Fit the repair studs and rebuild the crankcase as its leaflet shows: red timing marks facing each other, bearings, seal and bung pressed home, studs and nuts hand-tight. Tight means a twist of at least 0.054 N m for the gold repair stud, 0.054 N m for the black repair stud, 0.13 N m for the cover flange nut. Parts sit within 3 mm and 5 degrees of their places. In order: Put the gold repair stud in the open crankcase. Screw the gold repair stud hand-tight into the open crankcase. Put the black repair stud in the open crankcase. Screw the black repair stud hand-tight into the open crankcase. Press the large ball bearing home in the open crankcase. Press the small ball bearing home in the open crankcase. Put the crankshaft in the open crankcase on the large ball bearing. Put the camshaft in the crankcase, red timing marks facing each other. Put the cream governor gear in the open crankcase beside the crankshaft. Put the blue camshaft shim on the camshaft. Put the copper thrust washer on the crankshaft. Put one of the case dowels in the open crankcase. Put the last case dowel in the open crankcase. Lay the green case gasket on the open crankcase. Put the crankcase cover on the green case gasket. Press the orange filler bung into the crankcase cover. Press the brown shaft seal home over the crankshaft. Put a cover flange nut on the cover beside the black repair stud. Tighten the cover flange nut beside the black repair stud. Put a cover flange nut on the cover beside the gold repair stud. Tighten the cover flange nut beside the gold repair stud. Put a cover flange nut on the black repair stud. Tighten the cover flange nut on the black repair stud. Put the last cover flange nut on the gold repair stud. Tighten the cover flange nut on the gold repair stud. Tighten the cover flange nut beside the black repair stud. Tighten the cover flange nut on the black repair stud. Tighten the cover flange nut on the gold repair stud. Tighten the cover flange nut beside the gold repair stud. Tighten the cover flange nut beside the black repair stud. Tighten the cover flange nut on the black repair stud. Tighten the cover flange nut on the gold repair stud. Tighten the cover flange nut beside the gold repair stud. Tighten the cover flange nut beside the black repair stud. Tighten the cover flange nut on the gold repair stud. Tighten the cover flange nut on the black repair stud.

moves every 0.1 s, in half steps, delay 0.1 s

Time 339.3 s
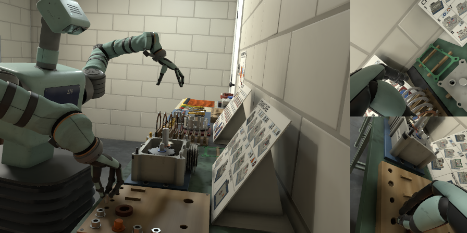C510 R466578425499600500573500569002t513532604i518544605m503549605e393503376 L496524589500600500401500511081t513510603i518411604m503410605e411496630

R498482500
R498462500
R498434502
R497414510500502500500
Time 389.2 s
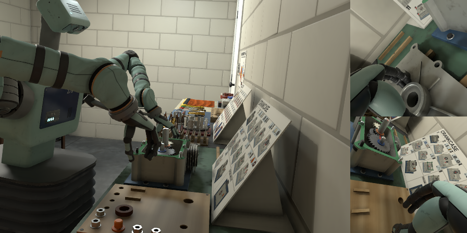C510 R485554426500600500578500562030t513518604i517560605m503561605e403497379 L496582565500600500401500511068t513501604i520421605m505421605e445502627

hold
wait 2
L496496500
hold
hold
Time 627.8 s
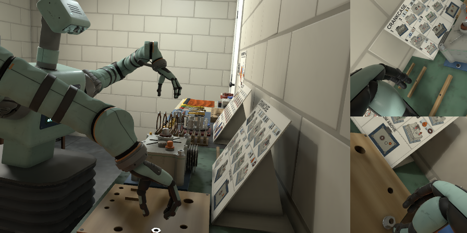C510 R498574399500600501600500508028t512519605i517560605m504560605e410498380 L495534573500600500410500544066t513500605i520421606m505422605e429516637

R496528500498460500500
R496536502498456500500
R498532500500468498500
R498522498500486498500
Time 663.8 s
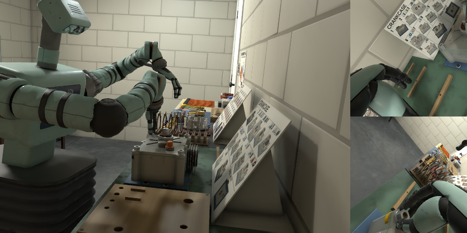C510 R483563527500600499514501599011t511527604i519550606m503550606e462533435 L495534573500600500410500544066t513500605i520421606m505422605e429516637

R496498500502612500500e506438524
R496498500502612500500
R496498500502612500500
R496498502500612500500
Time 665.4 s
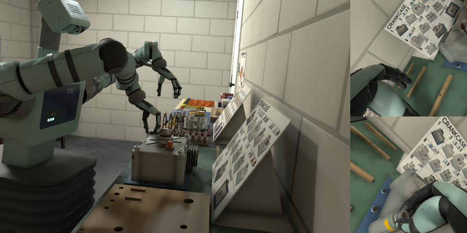C510 R483563527501600501594500465011t512526605i517550606m504550606e458498464 L495534573500600500410500544066t513500605i520421606m505422605e429516637

Rt502505499i500496499m500498499
R496498502500496500500t500499500i500501500m500501500
R496498502500488500500t500499500
R496498502500452500500t500498500i500502500m500502500
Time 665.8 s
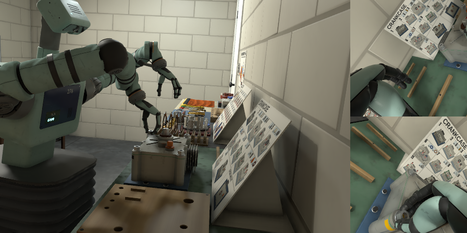C510 R483563527501600501594500467013t512526605i518551606m503550606e458498463 L495534573500600500410500544066t513500605i520421606m505422605e429516637

R496498500500416500500t500498500i500502500m500503500
R496498496500398500500t500496500i500504500m501505500
R496498496500390500500t500494499i500508499m501509499
R498498496502388500500i500506499
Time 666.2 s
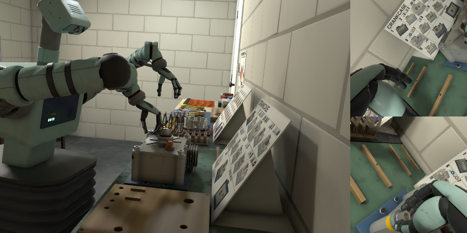C510 R482563528500600500598500521019t512523605i518554606m503554606e463510448 L495534573500600500410500544066t513500605i520421606m505422605e429516637

R498496496502388500500m500504499e498592436
R498496496500388500500t501499500i500501500m499500500
R500498496500388500500
R500498498502388500500m500499500
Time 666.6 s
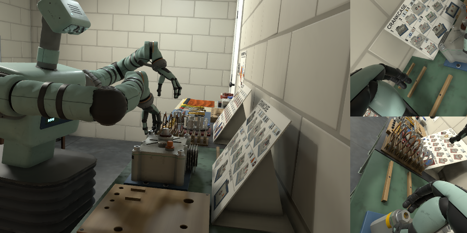C510 R482563527500600499549501587030t512518604i518560605m504561605e463528434 L495534573500600500410500544066t513500605i520421606m505422605e429516637

R498498498502388500500e501542544
R498496498500388502500
R498496498500388502500
R498496500500388500500
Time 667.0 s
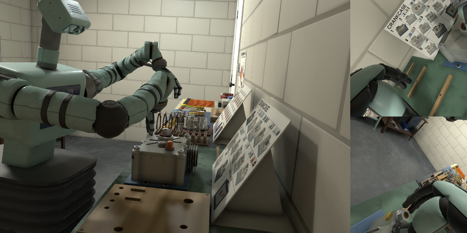C510 R482563527500600499466501594029t513519604i518560605m504560605e463536442 L495534573500600500410500544066t513500605i520421606m505422605e429516637

R496496500500396500500
R496496498500436500500
R498496498498478498500
R498498496498496498500
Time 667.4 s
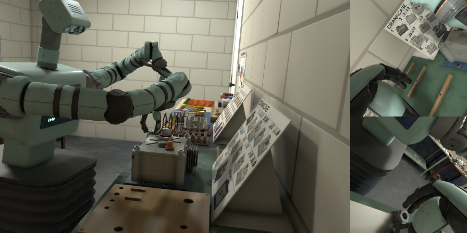C510 R483563527499600501413499549029t513519604i518560605m504560605e463531460 L495534573500600500410500544066t513500605i520421606m505422605e429516637

R496498496
Rt500503500i500497500m500497500
Rt500505500i500495500m500495500
hold
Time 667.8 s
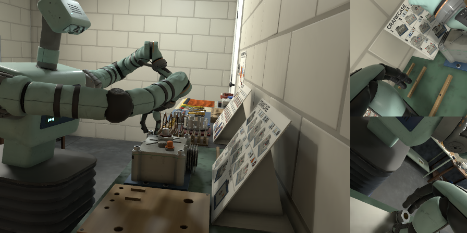C510 R483563527500600500412500548028t513519604i518560605m504560605e463530460 L495534573500600500410500544066t513500605i520421606m505422605e429516637

Rt500504500i500495500m500495500
Rt500504500i500495500m500495500
Rt500504500i500495500m500495500
Rt499504500i500495500m500495500
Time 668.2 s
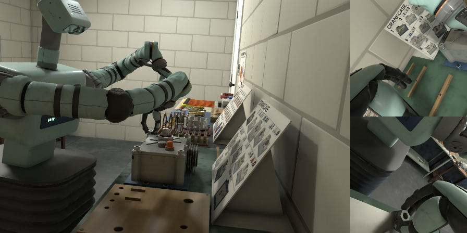C510 R483563527500600500412500548017t513524605i517553605m504553605e463530460 L495534573500600500410500544066t513500605i520421606m505422605e429516637

Rt499499500i500498500m500495500
R498498498500508500500i500500499m500494500
R498498498500548500500t500504499i500497499m500499499
R498500498500590500500t501511497i500495498m500498498
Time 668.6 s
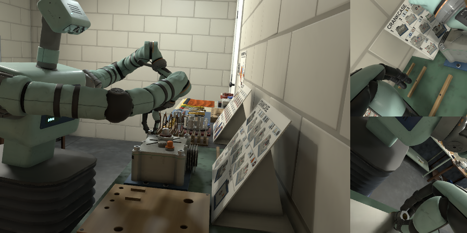C510 R482562527500600500413500550014t513524605i518551606m504550606e463530460 L495534573500600500410500544066t513500605i520421606m505422605e429516637

R500498496500608500500t501515496i500491498m500497497
R498498496502612500500i499491497m500495498
R498498498502612500500i499490497m500493497e495498428
R498498498502612500500t502511497
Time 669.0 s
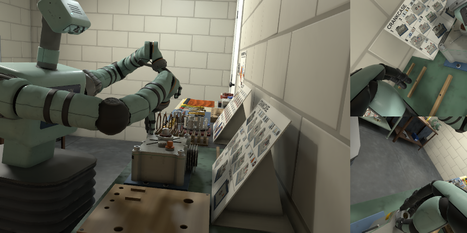C510 R482563527500600499471501596011t512527604i518550605m503551606e463534441 L495534573500600500410500544066t513500605i520421606m505422605e429516637

R498498498502612500500e498456468
R498498498502612500500
R498498498502612500500
R498498498502612500500
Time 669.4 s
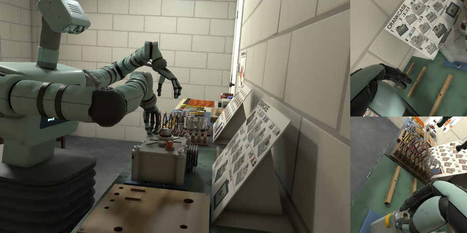C510 R482563528499600500554501584011t512527604i518550605m503551606e463525434 L495534573500600500410500544066t513500605i520421606m505422605e429516637

R498498498500614498500
R498498498500614498500
R498498498500612500500
R498498498500604498500e473438604
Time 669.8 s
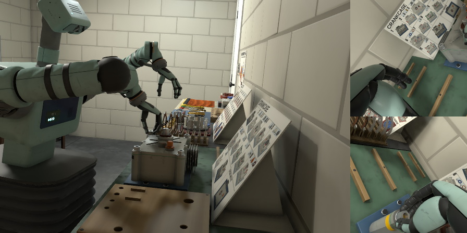C510 R483563528499600501599500515011t512527604i518550605m503551605e462506449 L495534573500600500410500544066t513500605i520421606m505422605e429516637

R496496498498566498500
hold
R496498498500504498500
hold
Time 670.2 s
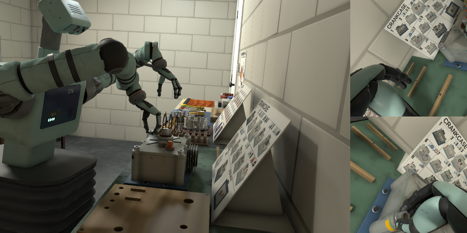C510 R483563528500600501594500465011t512527604i518549605m503551606e458497463 L495534573500600500410500544066t513500605i520421606m505422605e429516637

R496496498500500500500
hold
Rt501509498i499493498m501496499
Rt500503499i500498499m500499499
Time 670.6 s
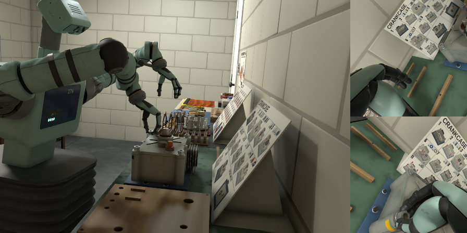C510 R483563528501600501594500465011t513527604i518550605m503551606e458497464 L495534573500600500410500544066t513500605i520421606m505422605e429516637

R496498498500498500500t500499500i500501500m500501500
R496498498500496500500i500501500m500501500
R496498498500488500500t500498500i500502500m500502500
R496498498500452500500t500497500i500502500m500502500e523544448
R496498498500416500500t500494500i500506500m500506500
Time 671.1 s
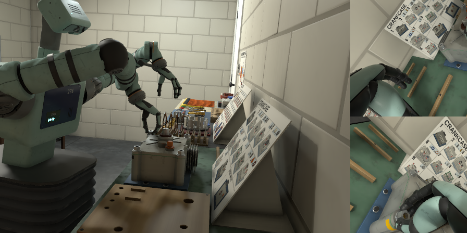C510 R483563528500600501595500470015t512525605i518552606m503553606e458498463 L495534573500600500410500544066t513500605i520421606m505422605e429516637

R498498496500398500500t500494500i499508499m500508499
R498498496500390500500i499506500
R498498496502388500500m501503500
R498498498502388500500m501500500
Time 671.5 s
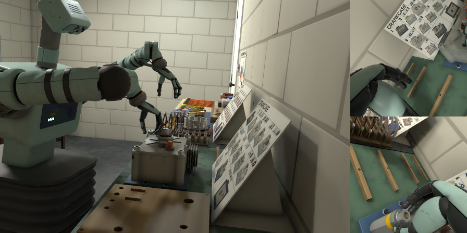C510 R482563528499600500591501541028t512519605i518559605m503560605e463516443 L495534573500600500410500544066t513500605i520421606m505422605e429516637

R498498498502388500500
R500496498502388500500m500499500e495566490
R500496498502388500500
R500498496502388500500
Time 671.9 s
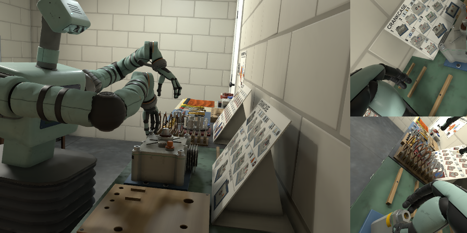C510 R482563527500600499528501596029t512519605i517560606m504560605e462532435 L495534573500600500410500544066t513500605i520421606m505422605e429516637

R498496498500388500500
R498496498500388500500
R498496498500390500500
R498496498500396500500
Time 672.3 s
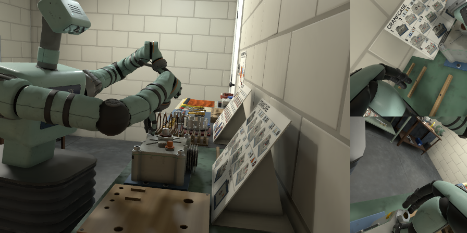C510 R482563527500600500446500584029t512519605i517560606m503560605e463535447 L495534573500600500410500544066t513500605i520421606m505422605e429516637

R498496500498436500500
R496498498498478498500
R496498496
hold
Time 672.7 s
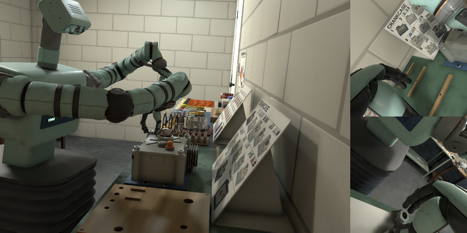C510 R483563527500600500412500548029t512519605i517560606m503560605e463530460 L495534573500600500410500544066t513500605i520421606m505422605e429516637

R498496498
hold
Rt501505500i500494500m500495500
hold
